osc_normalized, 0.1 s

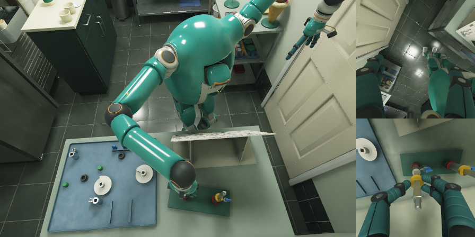R 477 -449 196, 0 0 -100, 67 74 0, 21, tips 0 -18 145, 12 20 146, -12 19 146. L 300 321 360, 0 0 -100, 0 -100 0, 126, tips 0 75 145, 12 -74 147, -12 -74 147. Base. Camera 584 -516 939, -44 26 -86, 55 83 -3

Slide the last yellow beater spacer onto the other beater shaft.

[0.000, 0.000, -0.014, 0.000, 0.000, 0.000, 0.91, 0.000, 0.000, 0.000, 0.000, 0.000, 0.000, 0.000, 0.000, 0.000, 0.000, 0.000, 0.000, 0.000, 0.000, 0.000, -1.00, 0.000, 0.000, 0.000, 0.000, 0.000, 0.000, 0.000, 0.000, 0.000, 0.000, 0.000, 0.000]
